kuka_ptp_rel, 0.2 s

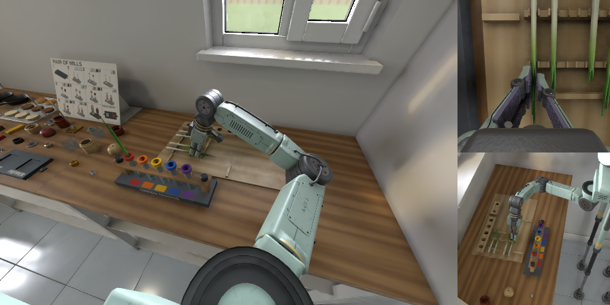R joints 27 80 -71 108 90 -92 -11, 660 275 34, 0 34 -94, 100 0 0, 7. Torso joints 620. Base. Camera 235 20 502, 68 18 -71, 25 -97 0

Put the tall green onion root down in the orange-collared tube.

PTP_REL {A1 -0.54, A2 2.65, A3 1.70, A4 -0.79, A5 2.68, A6 -0.83, A7 0.63}
GRIP(5.9)
SET_torso({t1 -2.1})
